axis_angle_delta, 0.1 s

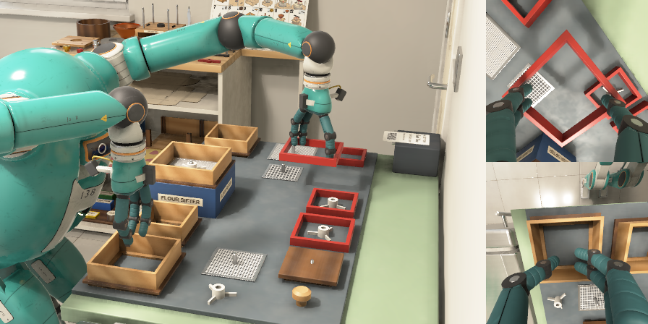R 369 -318 92, 0 0 -100, 0 100 0, 22, tips 0 -20 145, 12 19 147, -12 19 146. L 619 159 106, 1 0 -100, 70 -71 0, 106, tips 0 62 147, 12 -61 149, -12 -62 147. Base. Camera 832 -1354 688, -23 90 -38, 97 25 1

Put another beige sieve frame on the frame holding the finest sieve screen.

right position: 0.0 0.0 0.0; gripper: 2.2; thumb: 0.0 0.0 0.0; index: 0.0 0.0 0.0; middle: 0.0 0.0 0.0
left position: -3.9 -2.6 2.4; rotation: -0.34 0.94 0.07 0.4; gripper: 12.6; thumb: 0.0 1.5 -0.5; index: 0.0 -2.0 -0.7; middle: 0.0 -1.5 -0.4
